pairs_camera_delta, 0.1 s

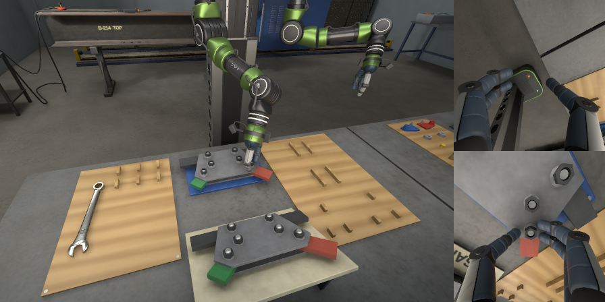R 81 38 720, -3 76 65, 37 -60 71, 28, tips 0 -23 146, 12 22 147, -12 22 147. L 588 -272 956, -4 77 64, -30 60 -74, 55, tips 0 37 146, 12 -35 146, -12 -36 146. Base. Camera 537, 4 -77 -63

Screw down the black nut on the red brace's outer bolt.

R: position x=+0 y=-1 z=-1 rotation rx=+0.3 ry=+1.4 rz=+0.7 grip=-5 thumb thumb_x=+0 thumb_y=+4 thumb_z=+0 index index_x=+0 index_y=-4 index_z=+0 middle middle_x=+0 middle_y=-4 middle_z=+0 | L: position x=+0 y=+0 z=+0 rotation rx=+0.0 ry=+0.0 rz=-0.1 grip=+1 index index_x=+0 index_y=+0 index_z=+0 middle middle_x=+0 middle_y=+0 middle_z=+0 | base forward=+0 left=+0 turn_left=+0.0
